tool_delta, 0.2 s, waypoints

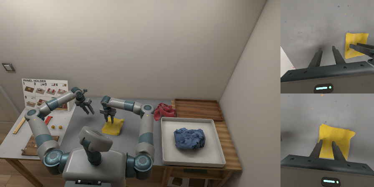R -249 1307 972, 0 100 1, 96 0 -27, 41. L -423 1267 1033, 26 96 -1, 95 -26 -18, 44. Base. Camera 1349, 1 70 71, 100 -2 0

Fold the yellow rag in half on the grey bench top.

R458497501500499501500 L500500500 B500500500
